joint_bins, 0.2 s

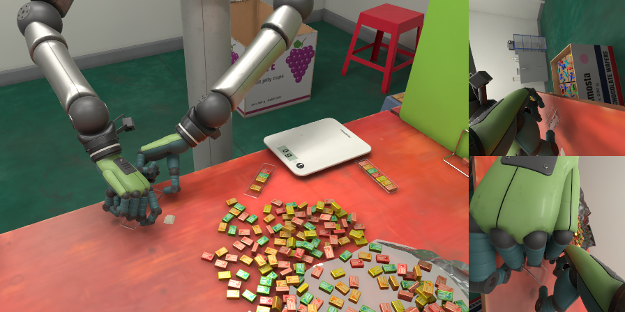R joints 32 37 -45 71 52 -36 -40, 633 -292 15, 29 -26 -92, 64 77 -2, 30, tips 16 16 107, 16 78 107, 6 44 75, -10 40 66, -21 39 59. L joints 52 -9 -91 40 118 -19 -129, 564 -242 20, 64 -36 -68, 50 87 1, 30, tips 16 -16 107, 16 -78 107, 6 -43 74, -10 -40 66, -22 -39 59. Camera 1249 -231 623, -77 19 -61, 25 97 -1

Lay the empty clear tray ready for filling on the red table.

129 126 127 123 132 130 123 81 128 128 128 128 128 128 128 128 128 128 128 128 128 128 128 126 127 131 125 128 127 124 81 128 128 128 128 128 128 128 128 128 128 128 128 128 128 128
